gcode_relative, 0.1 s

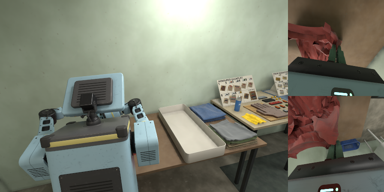R 328 167 197, -3 34 -94, -100 -10 0, 3. L 550 174 198, 0 0 -100, 100 10 0, 4. Base. Camera -527 -232 906, 92 -4 -40, -9 -99 -9

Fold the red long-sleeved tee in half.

T1 G91 G1 X0.0 Y0.0 Z0.0 A0.0 B0.0 C0.0 S0.8
T2 G91 G1 X0.0 Y0.0 Z0.0 A0.0 B0.0 C0.0 S2.7
M100 (base) 2.4 -16.0 0.0
